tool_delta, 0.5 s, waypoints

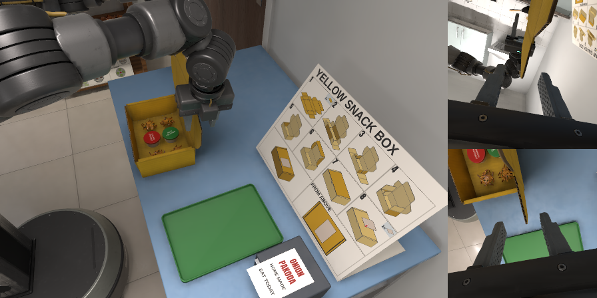R -56 514 505, -16 97 20, 95 9 31, 47. L -141 467 786, 30 0 -95, 95 9 30, 45. Base. Camera 1528, 0 77 64, 100 0 0

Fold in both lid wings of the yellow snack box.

R500501528499500500500 L501500525500500500500 B500500500
